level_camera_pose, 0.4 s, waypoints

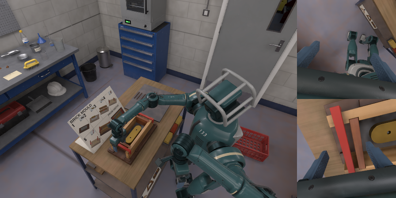R -187 1011 614, 0 100 0, 51 0 86, 80. L 119 731 319, 0 100 0, -11 0 99, 110. Base. Camera 1135, 0 69 72, 100 0 0
R453753403500600500551500586080 L530683330500600500489500599110 B500500500

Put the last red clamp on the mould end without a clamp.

R457742406501600499551500586080
